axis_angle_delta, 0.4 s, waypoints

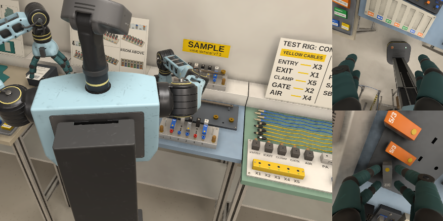R 594 -253 31, 0 0 -100, -99 -16 0, 25, tips 19 -21 131, 19 21 131, -19 21 131, -19 -21 131. L 362 204 341, 0 0 -100, 0 -100 0, 112, tips 19 66 131, 19 -66 131, -19 -66 131, -19 66 131. Base. Camera -620 -89 992, 75 -11 -66, -11 -99 4

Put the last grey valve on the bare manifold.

right position: 0.0 0.0 0.0; gripper: 1.2; thumb: 0.0 0.8 0.0; index: 0.0 -0.6 0.0; middle: 0.0 -0.8 0.0; ring: 0.0 0.6 0.0
left position: 0.0 0.0 0.0
base: 0.1 0.1 0.0
